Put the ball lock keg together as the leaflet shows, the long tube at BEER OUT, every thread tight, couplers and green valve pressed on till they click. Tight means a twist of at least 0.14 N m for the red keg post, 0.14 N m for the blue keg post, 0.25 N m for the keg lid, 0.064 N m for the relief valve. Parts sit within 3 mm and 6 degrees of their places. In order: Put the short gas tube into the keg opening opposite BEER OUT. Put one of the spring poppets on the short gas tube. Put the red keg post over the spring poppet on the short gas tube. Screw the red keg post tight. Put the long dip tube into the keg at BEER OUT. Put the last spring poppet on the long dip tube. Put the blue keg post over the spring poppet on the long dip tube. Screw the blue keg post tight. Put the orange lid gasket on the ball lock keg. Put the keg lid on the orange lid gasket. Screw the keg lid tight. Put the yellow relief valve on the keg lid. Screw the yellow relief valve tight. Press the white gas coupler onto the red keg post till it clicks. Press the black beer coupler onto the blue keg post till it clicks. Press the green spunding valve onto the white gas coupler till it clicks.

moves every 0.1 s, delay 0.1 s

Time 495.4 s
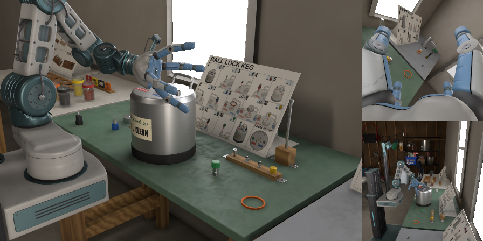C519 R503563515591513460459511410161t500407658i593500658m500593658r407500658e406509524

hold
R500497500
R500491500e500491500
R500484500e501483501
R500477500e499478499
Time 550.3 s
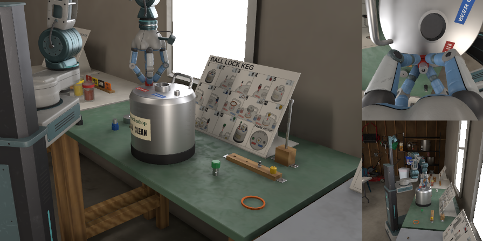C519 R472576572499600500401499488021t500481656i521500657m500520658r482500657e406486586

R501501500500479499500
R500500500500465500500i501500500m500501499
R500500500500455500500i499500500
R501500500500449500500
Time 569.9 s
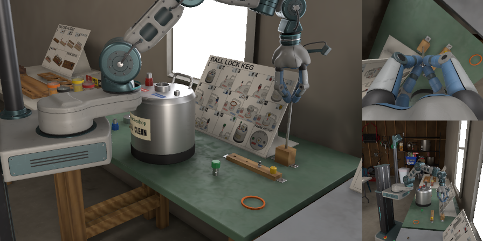C519 R581580536512599502415511449008t500486657i514500657m500513658r487500657e503504526

R499470500m500481489r515500491
R491466501500499500500t500513494i482500490m500480489r516500491
R481462502499497501500t500514493i481500489m500479488r517500490
R470459503499494501500t500514492i479500488m501478487r518500489
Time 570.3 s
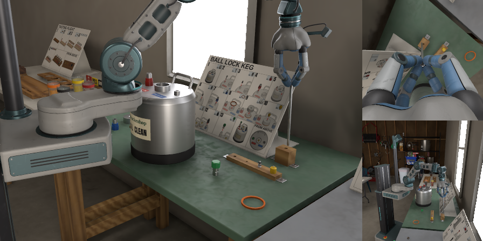C519 R579567536512599502415511448007t500487657i514500657m500513658r488500657e500501525

R463460504499493502500t500515492i478500487m501476486r520500488
R458462504499492503500
R456463504499491504500m501476485
R455465504498491505500m501476485e467490510
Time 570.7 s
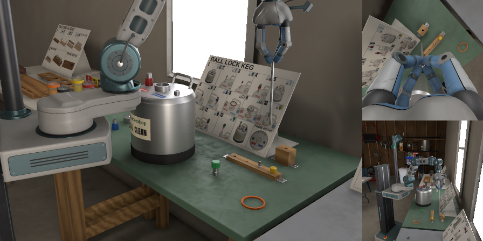C519 R563550538510599502421509439007t500487657i514500657m500513658r488500657e488493525

R454467504498490505500e467493514
R451469507499489504500e466492510
R450471505499490504500e465491505
R450473503499490504500
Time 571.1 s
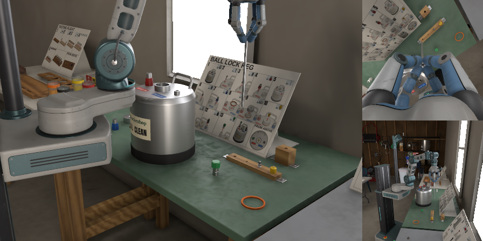C519 R543536540505600501431504428007t500487657i514500657m500513658r488500657e472488529

R449475504499490504500
R447478505499490504500
R446480505499491503500
R446483505499491502500
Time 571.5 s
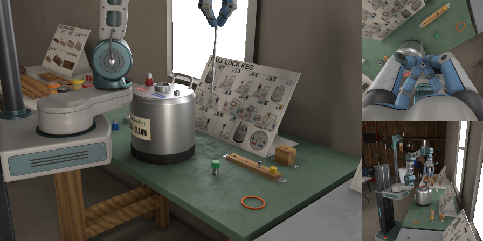C519 R521526541501600500442501419007t500487657i514500657m500513658r488500657e456485529

R447486505500493501500
R455491504500495501500
R464495503500496501500
R478498502
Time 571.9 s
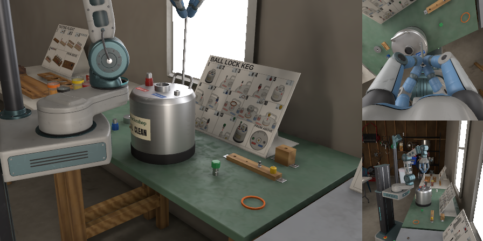C519 R500520543501600500449501414007t500487657i514500657m500513658r488500657e438486528

R488499501
R495500500
R499500500500499501500
hold
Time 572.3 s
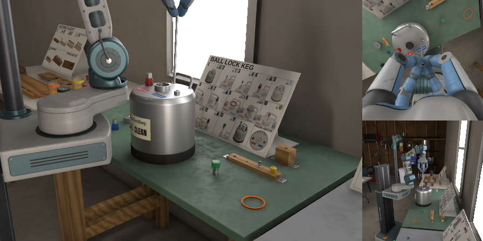C519 R495520543500600500451500413007t500487657i514500657m500513658r488500657e432487527

hold
R500500500
R499502500499500499500m501476485
R499504500m501476485
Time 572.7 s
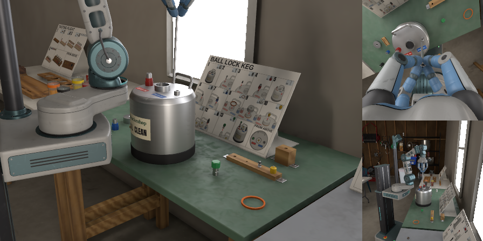C519 R495520543500600500451500413007t500487657i514500657m500513658r488500657e433486527

R499505501500500498500m501476485
R499505500500500498500m501476485
R499504500500500498500m501476485
R500505500500500498500m501475485
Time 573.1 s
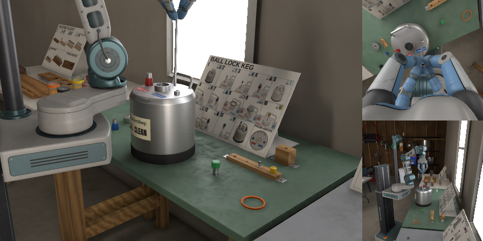C519 R495522544503600499451501413007t500487657i514500657m500513658r488500657e430487527

R500505500499500498500m501475485
R499505500499500498500m501475485
R499504500m501476485
R500505500500500499500i478501486m501476485r519501488
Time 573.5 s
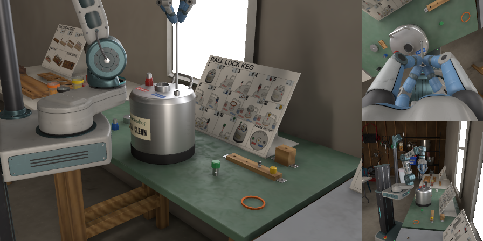C519 R495525544505600499451501413007t500487657i514500657m500513658r488500657e427487527

R500505500i478501486m502476485r519501488
R500505500i478501486m502476485r519501488
R500504500i478501487m502476485r520501488
R500505500i478501487m502476485r520501488
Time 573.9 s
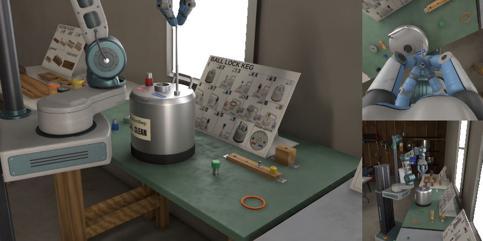C519 R495527544506600499451502413007t500487657i514500657m500513658r488500657e426488527

R500505500i478501487m502476485
R500505500i478501487m502476485
R500505499i478501487m502476485
R500504499i478501487m502476485r519501489
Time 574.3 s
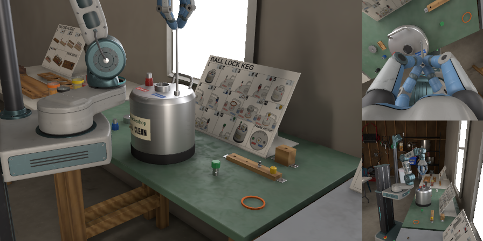C519 R495529544506600499451502413007t500487657i514500657m500513658r488500657e425488527

R500502500i478501487m502476485r519501489
Ri478501487m502476485r519501489
Ri478501487m502476485r519501488
Ri478501487m502476485r520501488
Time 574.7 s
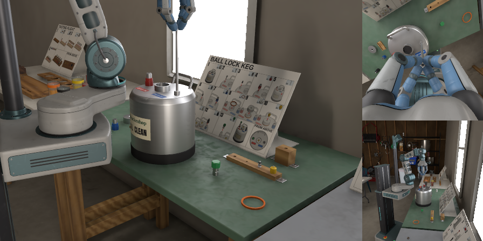C519 R495530544506600499451502413007t500487657i514500657m500513658r488500657e425488527

Ri478501487m502476485r519501488
Ri478501487m502475485r519501489e497498508
Ri478501487m502475485r519501489e495497515
Ri478501487m502475485r519501489e495496516
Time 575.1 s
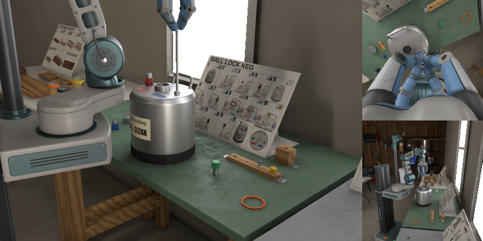C519 R495530544506600499451502413007t500487657i514500657m500513658r488500657e425488529

Ri478501486m502475484r519501488e496496514
Ri478501486m502475484r519501488e496496512
Ri478501487m502475485r519501489
Ri478501487m502475485r519501489e498497508
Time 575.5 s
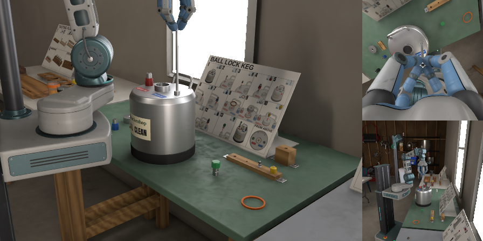C519 R495530544506600499451502413007t500487657i514500657m500513658r488500657e423486535

Ri478501487m502475485r519501489
Ri478501487m502475485r519501489
Ri478501487m502475484r519501488
Ri478501487m502475484r519501488
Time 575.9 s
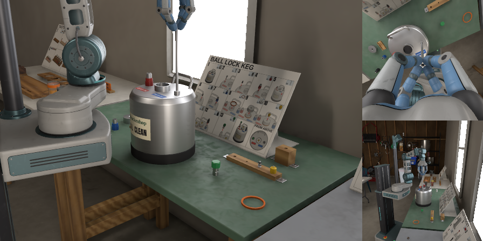C519 R495530544506600499451502413007t500487657i514500657m500513658r487500657e422485537

Ri478501487m502475484r519501488
Ri478501487m502475484r519501489
Ri478501487m502475484r519501489
R500501500i478501487m502475484r519501489e499499503
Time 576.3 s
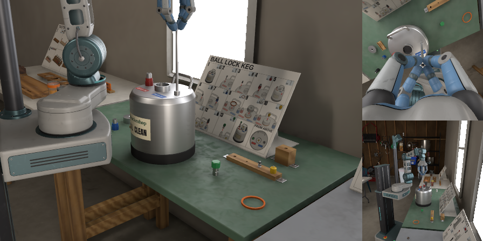C519 R495530544506600499451502413007t500487657i514500657m500513658r488500657e422485537

R500507500i478501487m502475484r519501489e498501501
R499515500i478501487m502475484r519501489e499507491
R502526499i478501487m502475484r519501489e502499501
R502536499i478501487m502475484r519501488
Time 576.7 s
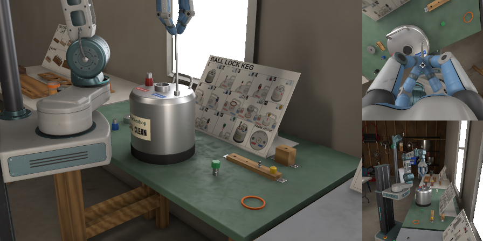C519 R495534544506600498451501413007t500487657i514500657m500513658r487500657e422486536

R496544502i478501487m502475484r519501489
R501536501499500500500i478501487m502475484r519501489e488496496
R502521496t501515492i478501487m502475484r519501488e492483505
Rt501515492i478501487m502476485r519501489e524536458
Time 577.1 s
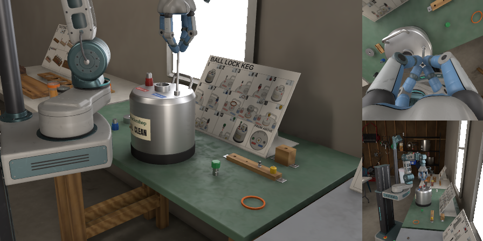C519 R496547545504600501451503413007t500486658i514500657m500512658r487500657e421488536

Rt501515492i478501487m502476485r519501489e526546452
Rt501515492i478501487m502476485r519501489e527548451
Rt501515492i478501487m502476485r519501489e529548451
Rt501515492i478501487m502476485r519501489e529547451
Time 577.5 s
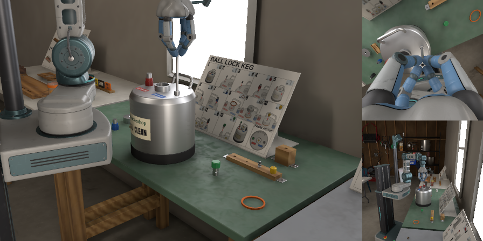C519 R495549544505600499451501413007t500486658i514500657m500512658r487500657e420485537

Rt501515492i478501487m502476485r519501489e529547451
Rt501515492i478501487m502476485r519501489e529547451
Rt501515492i478501487m502476485r519501489e529547451
Rt501515492i478501487m502476485r519501489
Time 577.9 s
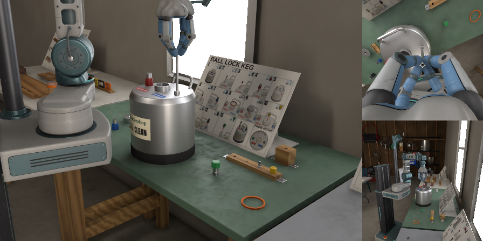C519 R495549544505600498451501413007t500486658i514500657m500512658r487500657e420485537

Rt501515492i478501487m502476485r519501489
R500501499t501515492i478501487m502476485r519501489
R500507499t501515492i478501487m502476485r519501489
R500515499t501515492i478501487m502476485r519501489
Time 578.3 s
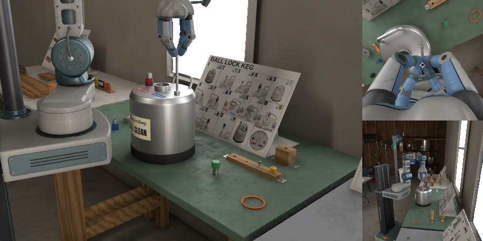C519 R495549544505600498451501413007t500486658i514500657m500512658r487500657e420485537

R499525499t501515492i478501487m502475485r519501489
R499532499t501515492i478501487m502475485r519501489
R499536499t501515492i478501487m502476485r519501489
R500536500t501515492i478501487m502475484r519501489
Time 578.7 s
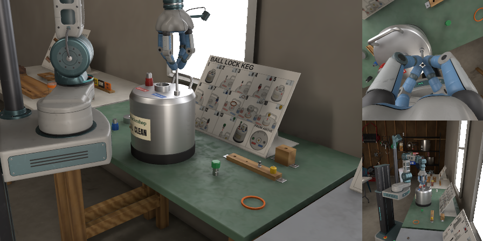C519 R495561543505600498451501413007t500486658i514500657m500512658r487500657e420485537

R500531500t501515492i478501487m502475484r519501489
R500524499t501515492i479501487m502475484r519501489
R500517499t501515492i479501487m502475484
R500512500t500511494i485501491m502482489r514501492
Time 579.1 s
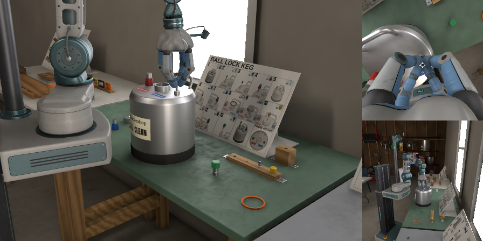C519 R495573543505600498451501413007t500486658i514500657m500512658r487500657e423485538

R499510500t500503499i495500498m501495498r504500498
R500508500t500499500i501500500m500501500r499500500
Rt500497500i503500500m500503500r497500500
Rt500495500i505500500m500506500r495500500
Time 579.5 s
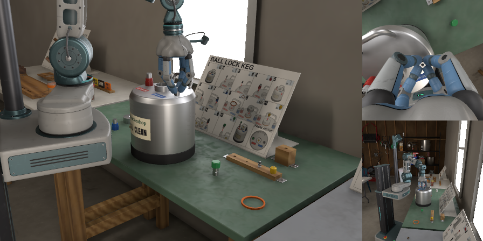C519 R495577543505600498451501413010t500485658i515500657m500514658r486500657e425485538

Rt500490500i510500500m500512499r489500500
Rt500490499i510500500m500512499
Rt500494499i505500500m500506499r495500500
Rt500499500i501500500m500501500
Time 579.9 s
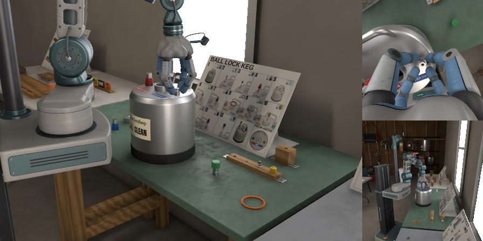C519 R495577543505600498451501413031t500475657i524500657m500524657r476500657e425485538

Rt500502500
Ri499500500
Rt500501500m500499500
R500498499
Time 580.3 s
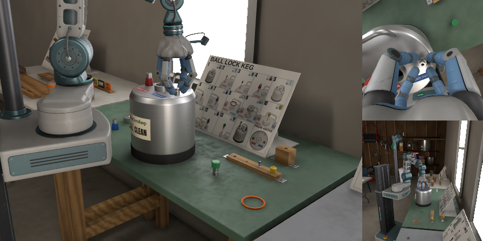C519 R495577543505600498451501413029t500476657i524500657m500524658r477500657e425485538

R502489499
R508480497501499497500i499500500m500498500
R522475492501497490500t500504499i494500498m500493498r505500498
R535478486500495483500t500501500i499500500m500499500r501500500
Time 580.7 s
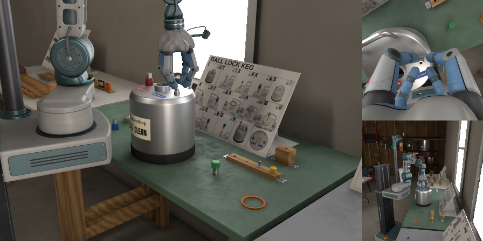C519 R498571542509600499453504412028t500476657i523500657m500523658r477500657e423485538

R545491483498493480500t500504499i494500498m500494498r506500498
R549505483497493481500t500499501i502500501m500503501r499500501
R548518483496492488500
R546526484496492495500
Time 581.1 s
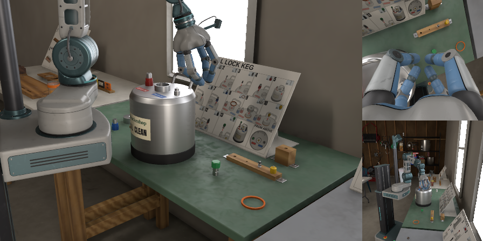C519 R517569536534594499463512408022t500479657i520500656m500520657r480500656e425485537

R544533485496492498500r498500501
R541538486496491499500
R537541487496491500500e550516495
R536543488496491501500
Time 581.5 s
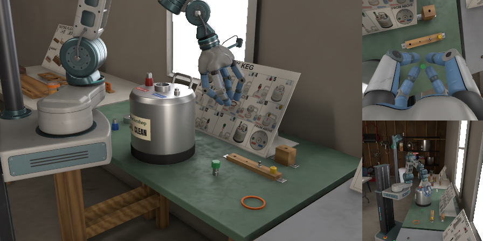C519 R534581530536593498474508404026t500478658i522500657m500522658r478500657e446488536

R533544489497492504500
R533545489498492509500
R532546490500493518500
R528543492501494524500
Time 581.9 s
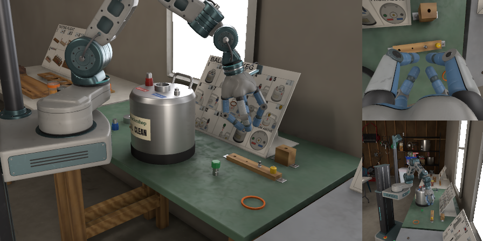C519 R550602525526597498487501401026t500478658i522500657m500523658r478500657e469497533

R522536493501495520500
R515527495501497512500
R508516497501499505500
R504508499
